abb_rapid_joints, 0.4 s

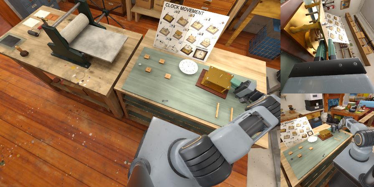R joints 38 83 51 79 104 -45, 584 -177 86, 33 94 3, -1 -3 100, 9. Torso joints 522. Base. Camera -3 191 729, 40 17 -90, 39 -92 0
MoveAbsJ [37.5,83.3,50.6,78.5,104.2,-44.9], vmax, fine, tool0;
g_MoveTo 8.9;
Set_torso [522.5];
Set_base [0.0,0.0,0.0];

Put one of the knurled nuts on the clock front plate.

MoveAbsJ [40.9,82.3,48.0,74.2,105.8,-43.1], vmax, fine, tool0;
g_MoveTo 33.9;
